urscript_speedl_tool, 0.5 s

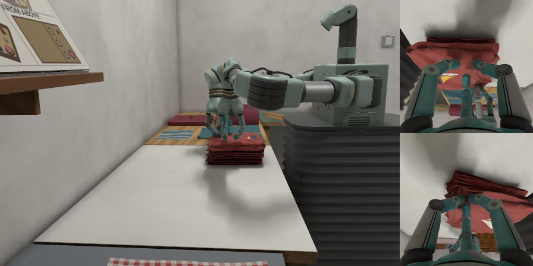R 72 280 1375, 4 97 -25, 94 -13 -32, 8, tips 0 -12 147, 11 6 147, -10 6 148. L 107 252 1228, 2 96 26, -89 14 -44, 28, tips 0 22 146, 19 -11 146, -19 -11 146. Base. Camera 368, 0 20 98, 100 2 0

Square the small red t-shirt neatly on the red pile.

speedl(in_tool([-0.003, 0.000, 0.003, 0.00, 0.00, 0.00]), a=5) # right
rq_move(255) # right
set_thumb([0.000, 0.008, 0.000]) # right
set_index([-0.014, -0.007, 0.000]) # right
set_middle([0.004, -0.002, -0.001]) # right
speedl(in_tool([0.000, 0.000, 0.000, 0.00, 0.00, 0.00]), a=5) # left
rq_move(205) # left
set_thumb([0.000, 0.000, 0.000]) # left
set_index([0.000, 0.000, 0.000]) # left
set_middle([0.000, 0.000, 0.000]) # left
set_base([0.000, 0.000, 0.000])
